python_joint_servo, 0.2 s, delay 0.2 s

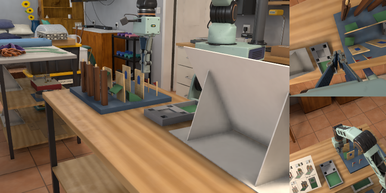R joints -9 34 -18 97 15 49 3, 550 -33 981, 3 2 -100, -32 -95 -3, 3. Torso joints 405. Base. Camera 1335 655 1183, -72 -63 -29, -66 75 1
arm.servo_j([-0.162, 0.600, -0.318, 1.700, 0.263, 0.852, 0.052])
arm.gripper.move(0.003)
torso.move(0.405)
base.move(0.000, 0.000, 0.000)

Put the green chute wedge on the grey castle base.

arm.servo_j([-0.081, 0.678, -0.350, 1.678, 0.297, 0.839, 0.084])
arm.gripper.move(0.061)
